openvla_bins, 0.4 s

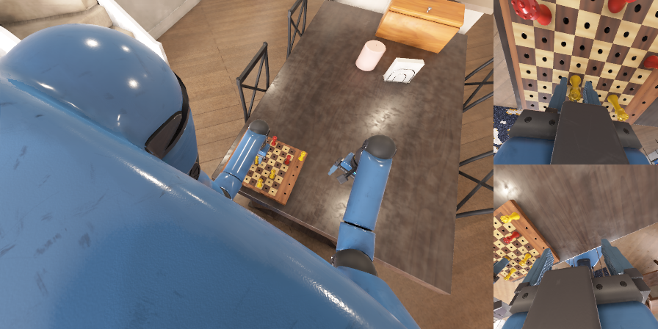R 356 57 761, 0 45 89, 72 62 -31, 94. L 45 -28 968, 0 45 89, 89 41 -20, 33. Camera 911, 0 -45 -89

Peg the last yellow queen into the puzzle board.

128 128 128 128 128 128 255 127 124 120 128 128 128 90
